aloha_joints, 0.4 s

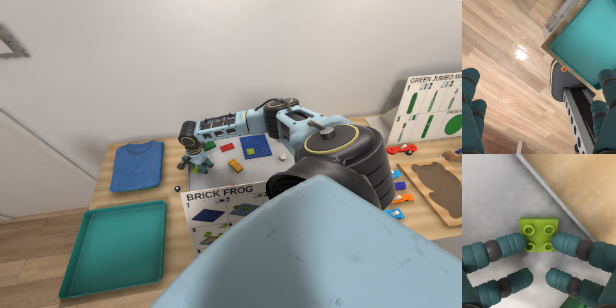R joints 48 45 -75 82 63 -70 30, 473 -258 1, 0 0 -100, 99 13 0, 20, tips 19 -18 109, 19 18 109, -19 14 107, -19 -13 107. L joints 78 64 -54 101 -91 115 -56, 456 342 370, 0 0 -100, 0 -100 0, 112, tips 19 66 131, 19 -66 131, -19 -66 131, -19 66 131. Torso joints 727. Base. Head -48 55. Camera 102 -53 676, 38 -43 -82, -74 -67 0
[1.359, 1.124, -0.948, 1.755, -1.585, 2.010, -0.972, 1.00, 0.019, 0.066, 0.131, 0.019, -0.066, 0.131, -0.019, -0.066, 0.131, -0.019, 0.066, 0.131, 0.835, 0.789, -1.318, 1.429, 1.098, -1.222, 0.525, 0.18, 0.019, -0.018, 0.109, 0.019, 0.018, 0.109, -0.019, 0.014, 0.107, -0.019, -0.013, 0.107, 0.727, 0.000, 0.000, 0.000, -0.837, 0.959]

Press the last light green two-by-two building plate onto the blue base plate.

[1.359, 1.124, -0.948, 1.755, -1.585, 2.010, -0.971, 1.00, 0.019, 0.066, 0.131, 0.019, -0.066, 0.131, -0.019, -0.066, 0.131, -0.019, 0.066, 0.131, 0.839, 0.793, -1.315, 1.437, 1.100, -1.230, 0.527, 0.05, 0.019, -0.011, 0.105, 0.019, 0.008, 0.103, -0.019, 0.009, 0.105, -0.019, -0.009, 0.104, 0.727, 0.000, 0.000, 0.000, -0.837, 0.959]
